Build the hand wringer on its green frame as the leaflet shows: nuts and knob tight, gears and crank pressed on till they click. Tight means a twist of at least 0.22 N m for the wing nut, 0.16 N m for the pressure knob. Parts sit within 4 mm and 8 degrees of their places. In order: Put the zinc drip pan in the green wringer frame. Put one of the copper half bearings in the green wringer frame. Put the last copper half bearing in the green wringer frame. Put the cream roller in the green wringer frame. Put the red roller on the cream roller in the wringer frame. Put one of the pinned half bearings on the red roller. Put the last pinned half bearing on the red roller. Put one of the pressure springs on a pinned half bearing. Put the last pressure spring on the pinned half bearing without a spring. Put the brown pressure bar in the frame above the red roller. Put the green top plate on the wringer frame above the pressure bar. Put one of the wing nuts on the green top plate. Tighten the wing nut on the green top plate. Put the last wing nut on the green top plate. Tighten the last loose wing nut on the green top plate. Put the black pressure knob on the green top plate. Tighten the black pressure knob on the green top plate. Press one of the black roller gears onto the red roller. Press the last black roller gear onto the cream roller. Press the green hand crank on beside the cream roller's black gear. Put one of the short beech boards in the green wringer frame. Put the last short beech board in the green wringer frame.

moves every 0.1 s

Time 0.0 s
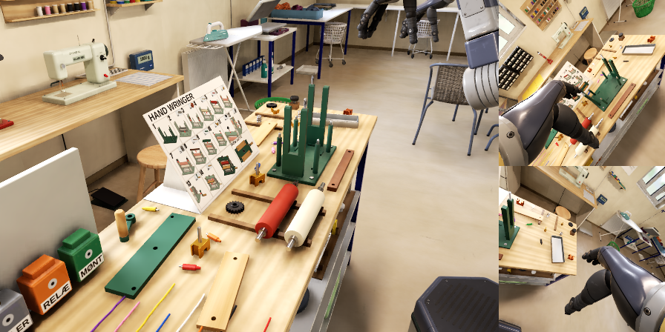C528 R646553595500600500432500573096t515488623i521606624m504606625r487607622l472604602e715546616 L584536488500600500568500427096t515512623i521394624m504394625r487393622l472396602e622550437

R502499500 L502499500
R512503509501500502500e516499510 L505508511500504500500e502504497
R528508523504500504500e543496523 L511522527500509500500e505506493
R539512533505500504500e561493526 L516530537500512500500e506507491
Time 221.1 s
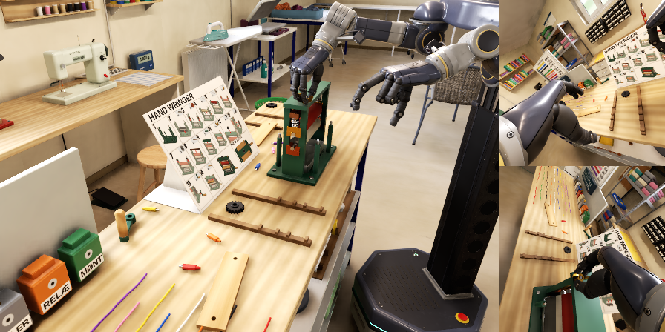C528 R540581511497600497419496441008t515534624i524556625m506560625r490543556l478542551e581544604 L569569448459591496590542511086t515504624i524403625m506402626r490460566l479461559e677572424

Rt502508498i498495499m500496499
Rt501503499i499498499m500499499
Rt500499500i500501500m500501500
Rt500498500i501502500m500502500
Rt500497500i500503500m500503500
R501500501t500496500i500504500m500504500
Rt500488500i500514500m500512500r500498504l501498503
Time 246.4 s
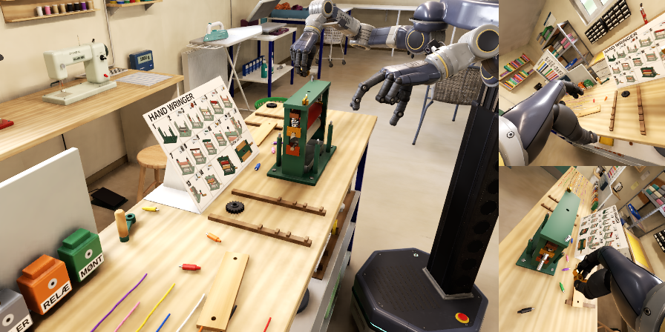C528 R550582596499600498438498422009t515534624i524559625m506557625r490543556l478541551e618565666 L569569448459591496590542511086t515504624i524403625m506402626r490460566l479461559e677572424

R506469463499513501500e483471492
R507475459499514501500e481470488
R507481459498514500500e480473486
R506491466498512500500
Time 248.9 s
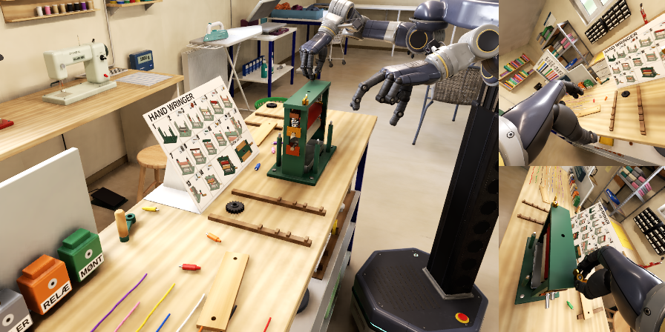C528 R553581573495600495419493441010t515533624i524559625m506558625r490543556l478541551e608554660 L569569448459591496590542510086t515504624i524403625m506402626r490460566l479461559e677571424

hold
Rt501511497i499493498m500495498
Rt500504499i500498499m500498499
Rt500499500i500501500m500501500
Rt500498500i500502500m500502500
Rt500497500i500503500m500503500
Rt500496500i500504500m500504500
Rt500488500i500512500m500515500r500498504l500499502
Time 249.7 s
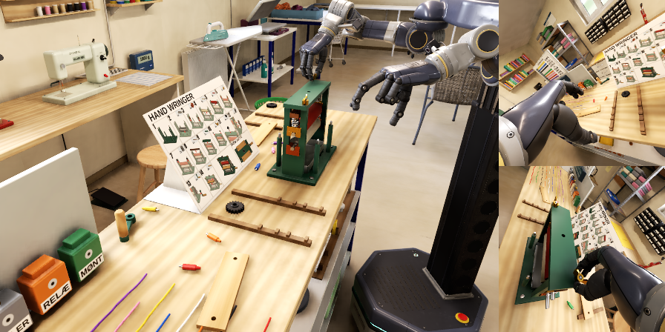C528 R553581573495600495419493441018t514529624i524563625m506562625r490543556l478541551e608554660 L569569448459591496590542511086t515504624i524403625m506402626r490460566l479461559e677571424

Rt500488500i500514500m500516500r500499504l500498505
Rt500490500m500512500r500498507l500499504
Rr500500504
Rm500501500r500500503l501500502
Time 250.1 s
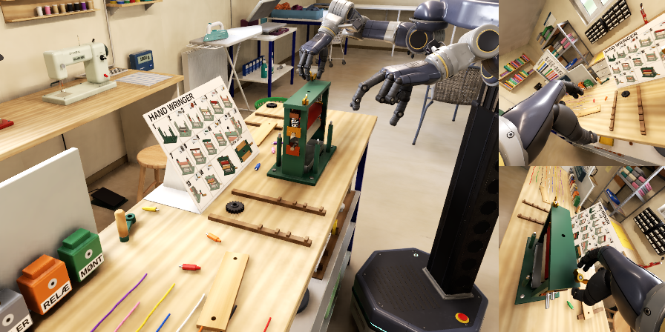C528 R553581573495600495419493441043t514518624i524576625m506577625r490541563l478540556e608554660 L569569448459591496590542511086t515504624i524403625m506402626r490460566l479461559e677571424

Rr500500502
Rr500500502l500500502
Rr500500502l500500502
R501497501
R501486501r500499501
R501477501r500499501
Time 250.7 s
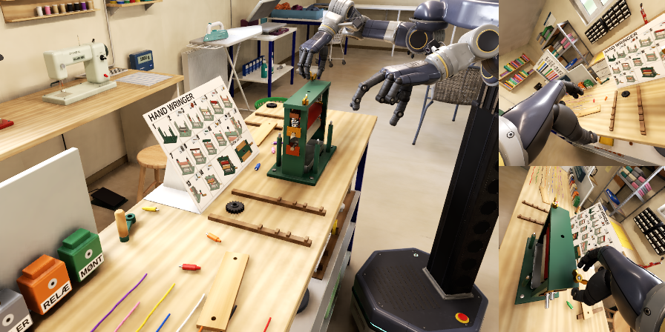C528 R553578573495600495419493441044t514517624i524576625m506577625r490541565l478540559e608553660 L569569448459591496590542511086t515504624i524403625m506402626r490460566l479461559e677571424

R502483500l501499501
hold
R501499501
hold
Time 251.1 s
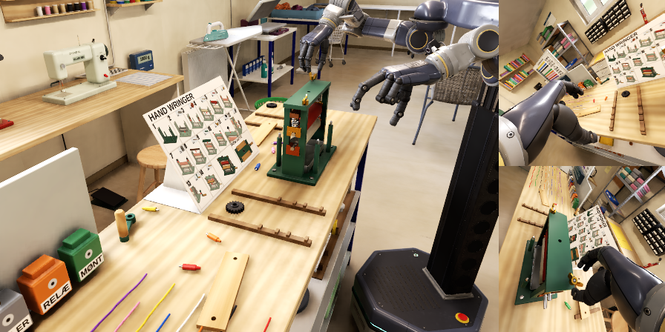C528 R554574573495600495419493441044t514517624i524576625m506577625r490540566l479539560e607551659 L569569448459591496590542511086t515504624i524403625m506402626r490460566l479461559e677571424

hold
hold
R501500501
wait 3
Rt501499501i500502501m500499500
Rt501493502i498509502m499491497
Rt500483501i495519501m499475480
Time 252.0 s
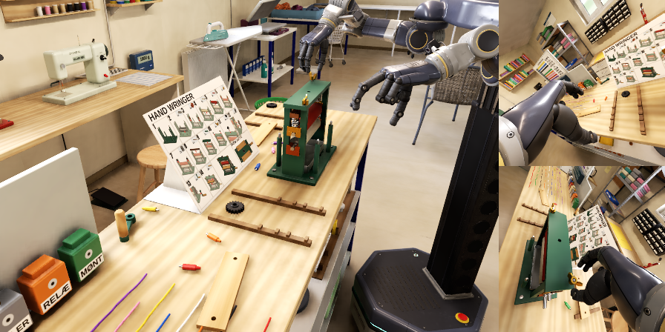C528 R553574573495600495419493441047t515515625i524580626m506574625r490540566l479539560e607551659 L569569448459591496590542511086t515504624i524403625m506402626r490460566l479461559e677571424

Rt500476499i495524498m500469459
Rt500478497i494519496m500480460
Ri495511497m501492475
Ri497504499m501499489
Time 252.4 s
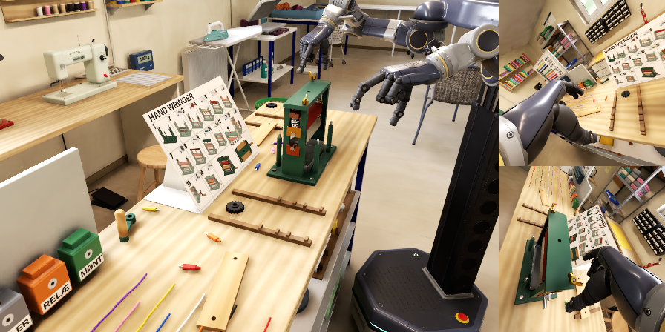C528 R553574573495600495419493441070t515490623i516605624m506544581r490540566l479539560e607551659 L569569448459591496590542511086t515504624i524403625m506402626r490460566l479461559e677571424

Rm501499494
Rm500500496
R506499504t500510502i500488502
R515497511
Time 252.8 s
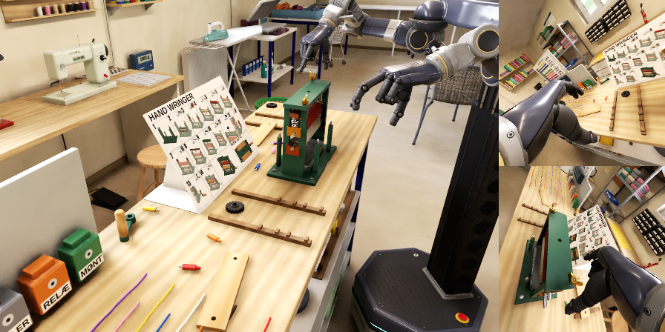C528 R554574574495600495419493441068t515490623i515602625m506543575r490540566l479539560e608551660 L569569448459591496590542511086t515504624i524403625m506402626r490460566l479461559e677571424

R518499513t500509501i500493501
R511507508t500505500i500498500
R503512503t500499500i499500500
R499513502t500507501i500491501m500500499r500500499l500500499
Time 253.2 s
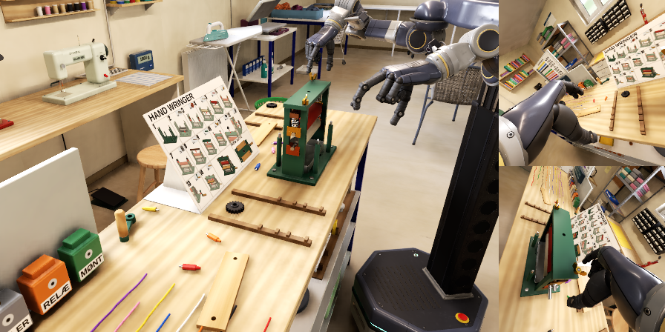C528 R559577577495600495419493441055t515499625i515594626m506543574r490540566l479539560e612554663 L569569448459591496590542511086t515504624i524403625m506402626r490460566l479461559e677571424

R499510505t500502500i500499500m500501500r499500500l500501500
R499504512t500509501i500493501m500500499r500500499l500500499
R502500517t501519500i501483500m500500497r500500497l500500498
R509500517t500501500i500499500m501500500r501500500l500500501
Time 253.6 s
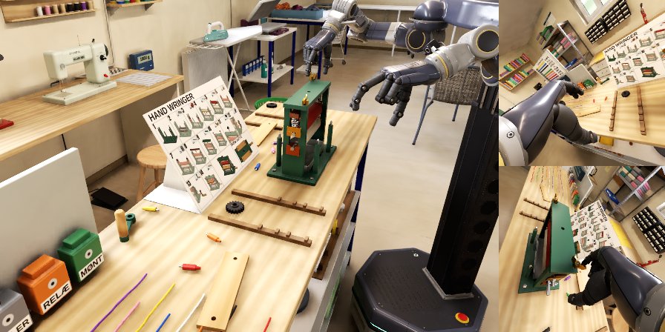C528 R558579582495600495419493441041t515509626i515586627m506544573r490540565l479539558e616558665 L569569448459591496590542511086t515504624i524403625m506402626r490460566l479461559e677571424

R514500513t500492499i500508499m500500501r500500501l500500501
R518499507i500512498m500500502
R519500500i500507498
R517500493e502493501
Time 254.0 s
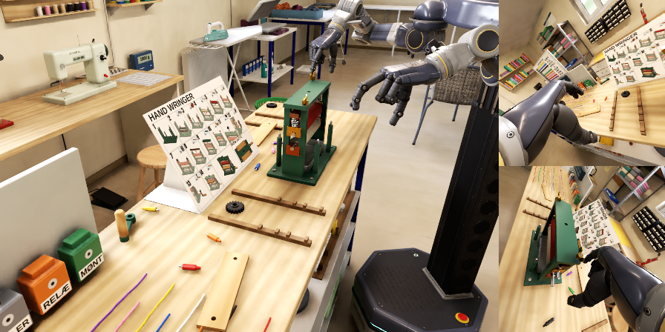C528 R564580585495600495419493441054t515501625i514597624m506544574r490540566l479539559e621560668 L569569448459591496590542510086t515504624i524403625m506402626r490460566l479461559e677571424

R513499487i501499500e495492498
R508499483e488493494
R501499482i502497501
R495500483i504497502
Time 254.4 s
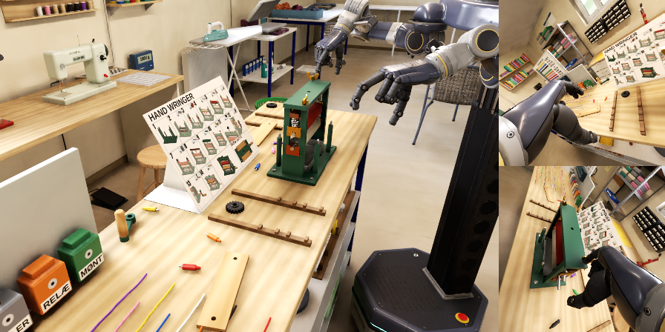C528 R567580579495600495419493442053t515501625i514594625m506544574r490540566l479539559e617556666 L569569448459591496590542510086t515504624i524403625m506402626r490460566l479461559e676572424

R488499487
R484499493
R483500500
R484500508500500501500
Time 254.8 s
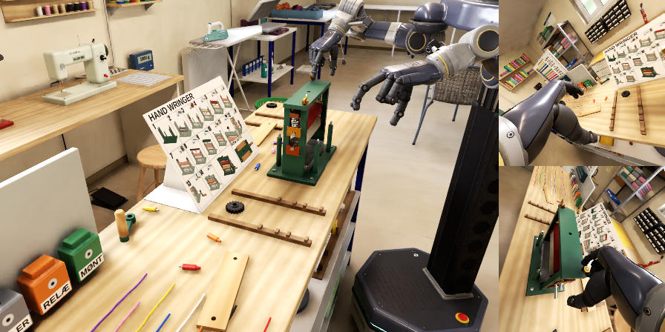C528 R561580575495600495419493441051t515501625i517591626m506544574r490540566l479539559e612556663 L569569448459591496590542511086t515504624i524403625m506402626r490460566l479461559e676572424

R489500514i499504499
R495500518i498504499
R502499519i498503499e514502509
R509499518i497500499
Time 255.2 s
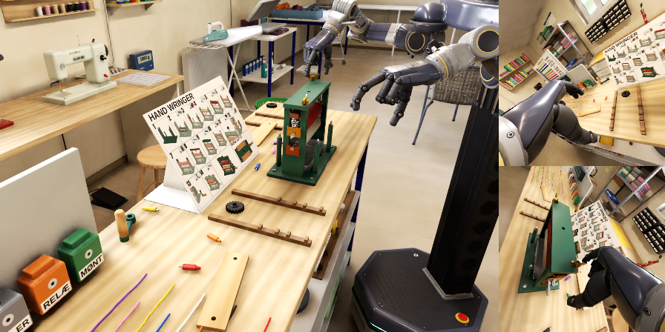C528 R558580582495600495420493441054t515501625i517597625m506544574r490540566l479539559e616558666 L569569448459591496590542511086t515504624i524403625m506402626r490460566l479461559e676572424

R514500513
R517500507i498496500
R519500500i499495501
R518500493i500494501
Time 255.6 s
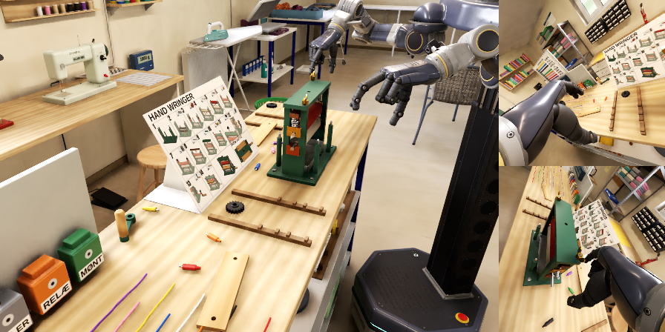C528 R564580585494600495419493441055t515501625i513598624m506544574r490540566l479539559e621559669 L569569448459591496590542511086t515504624i524403625m506402626r490460566l479461559e676572424

R513500488i501493501
R507500483
R501500482i502496501
R494499484i502499501e485489491
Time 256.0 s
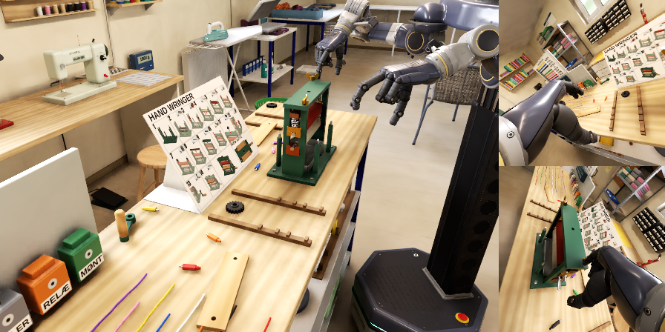C528 R567580579495600495419493442051t515501625i513589625m506544574r490540566l479539559e617557666 L569569448459591496590542510086t515504624i524403625m506402626r490460566l479461559e676572424

R488499488i502501501e486492491
R485500493i502504500
R484500501i502506500
R484500508i501508499
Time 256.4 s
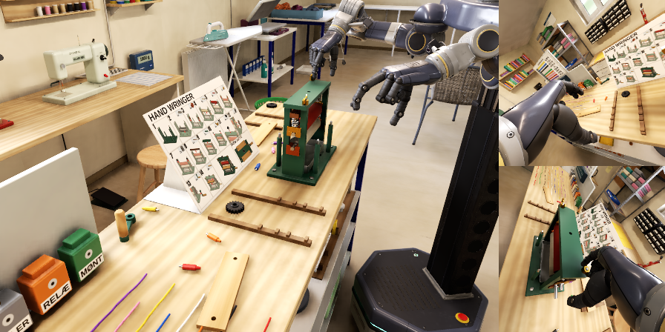C528 R561580576495600495420493441050t515501625i517587626m506544574r490540566l479539559e613555663 L569569448459591496590542511086t515504624i524403625m506402626r490460566l479461559e676572424

R488500514i500508499
R495500518i498507499
R502499519i498504499
R508499518i498501500
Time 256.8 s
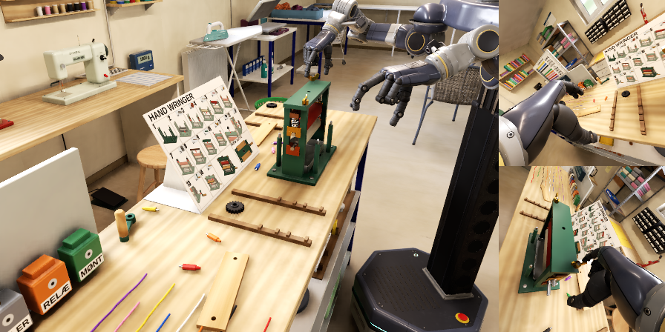C528 R558580582495600495420493441055t515501625i517598625m506544574r490540566l479539559e616558665 L569569448459591496590542511086t515504624i524403625m506402626r490460566l479461559e676572424

R514500514i497498500e516502509
R518500507i497496500e513500507
R519500500i498493501e507499503
R517500493i500493501e501495500
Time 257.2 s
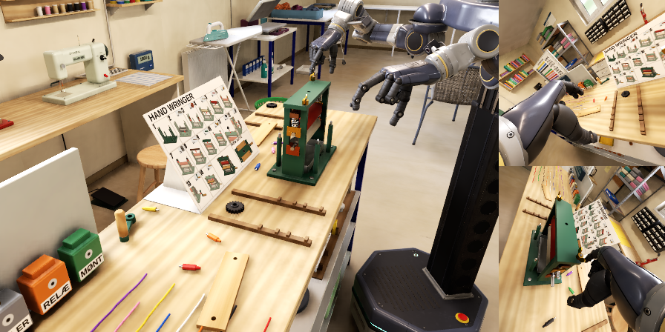C528 R564580585494600495419493441055t515501625i513598624m506544574r490540566l479539559e622559669 L569569448459591496590542511086t515504624i524403625m506402626r490460566l479461559e676572424

R513500488i501493501e495494497
R508500484i502494501
R501499482i502496501
R494500483i503498501
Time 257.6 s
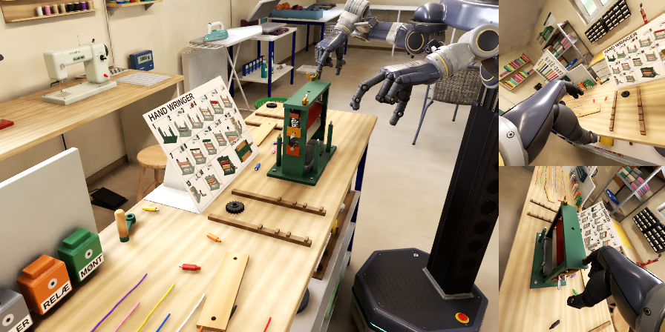C528 R567580579495600495419493442051t515501625i513589626m506544574r490540566l479539559e618556667 L569569448459591496590542510086t515504624i524403625m506402626r490460566l479461559e676572424

R488500488i502501500
R484500494i502504500
R483499501
R485499508i500508499
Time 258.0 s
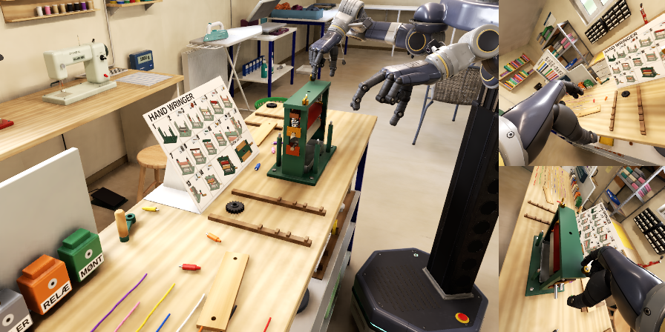C528 R561580576495600495420493441050t515501625i517588626m506544574r490540566l479539559e612556663 L569569448459591496590542511086t515504624i524403625m506402626r490460566l479461559e676572424

R489500514i499507499
R494500518i498507499e510502507
R501500520i498504499
R509500518i498501499
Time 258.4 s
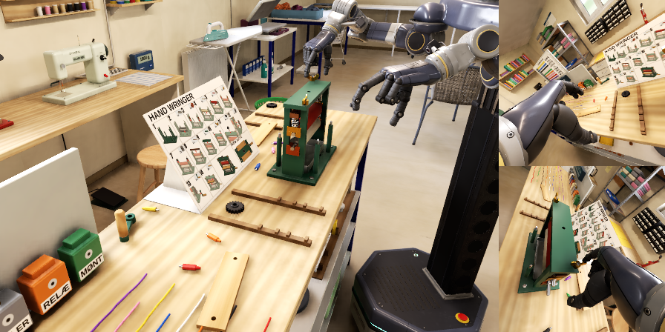C528 R558580582495600495420493441055t515501625i516598625m506544574r490540566l479539559e616557666 L569569448459591496590542511086t515504624i524403625m506402626r490460566l479461559e676572424

R514500513i498498500
R518499507i498496501
R519499500i499494501
R517500493i500492501
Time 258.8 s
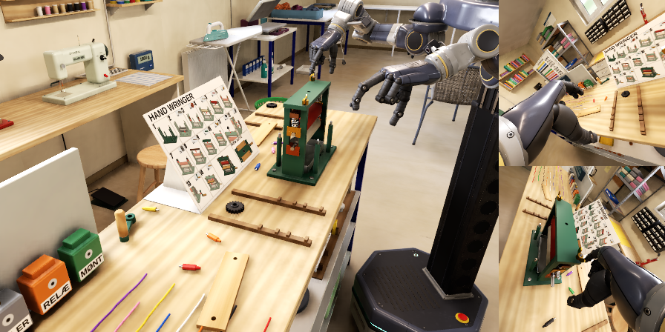C528 R564580585494600495419493441055t515501625i513599624m506544574r490540566l479539559e622559669 L569569448459591496590542510086t515504624i524403625m506402626r490460566l479461559e676572424

R513500488i501492501
R508500484i502494501
R501500482e485489491
R494500483i502499501
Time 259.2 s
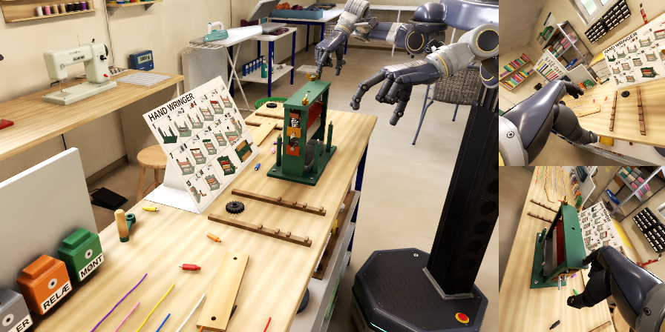C528 R567581579495600495419493442051t515501625i514589625m506544574r490540566l479539559e618556667 L569569448459591496590542510086t515504624i524403625m506402626r490460566l479461559e676572424

R488500488
R485500494i502503500
R483499501i501506500
R484499508i501508499
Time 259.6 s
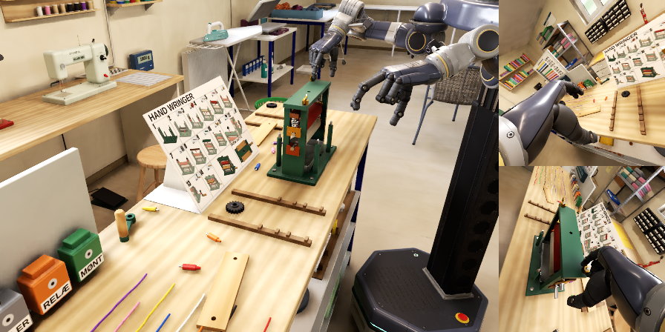C528 R561581575495600495420493441050t515501625i517587626m506544574r490540566l479539559e613555663 L569569448459591496590542511086t515504624i524403625m506402626r490460566l479461559e676572424

R489500514i499508499
R496500518i499506499
R500499516i498504499
R502499509i497500500
